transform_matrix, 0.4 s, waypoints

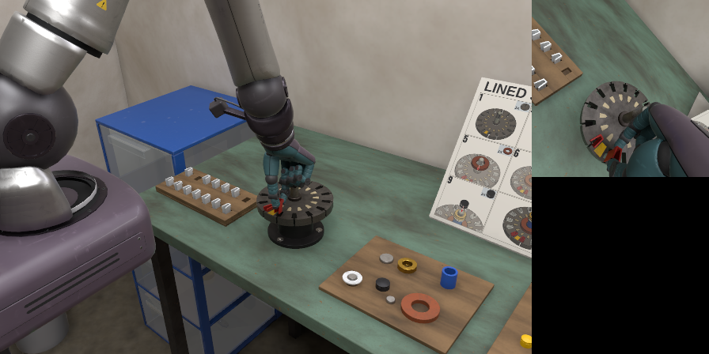R 452 -25 113, -24 -6 -97, 95 19 -25, 4, tips 15 33 124, 16 61 125, 7 44 63, -10 43 56, -22 42 51. Base. Camera -128 -538 592, 64 60 -48, 66 -75 -6
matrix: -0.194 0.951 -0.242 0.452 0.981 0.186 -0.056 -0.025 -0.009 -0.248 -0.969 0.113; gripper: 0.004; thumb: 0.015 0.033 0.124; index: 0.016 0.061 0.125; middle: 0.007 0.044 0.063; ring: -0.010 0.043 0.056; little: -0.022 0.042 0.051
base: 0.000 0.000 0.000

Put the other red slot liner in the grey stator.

matrix: -0.189 0.952 -0.239 0.455 0.982 0.181 -0.055 -0.023 -0.010 -0.245 -0.970 0.107; gripper: 0.000; thumb: 0.017 0.047 0.120; index: 0.017 0.049 0.121; middle: 0.007 0.045 0.063; little: -0.021 0.042 0.051
